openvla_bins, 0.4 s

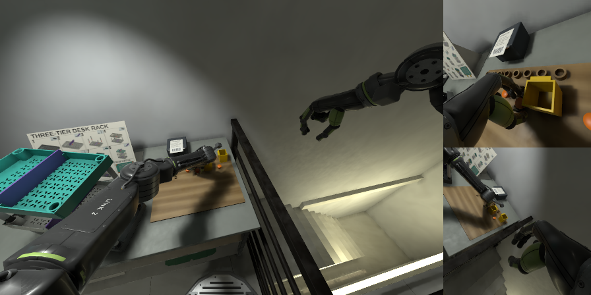R 269 -42 435, 0 73 68, -64 -52 56, 24, tips 15 27 124, 24 66 125, 6 67 125, -10 41 65, -21 40 59. L -135 124 829, 0 73 68, 79 42 -44, 35, tips 15 -22 124, 24 -72 125, 6 -72 125, -10 -40 66, -22 -39 59. Base. Head 0 43. Camera 689, 0 -73 -68

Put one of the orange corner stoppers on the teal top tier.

128 128 128 128 128 128 65 128 128 128 128 128 128 128 128 128 128 128 128 128 128 128 128 128 128 128 128 128 15 130 106 121 127 139 125 128 139 124 128 128 126 129 128 126 128 128 128 128 128
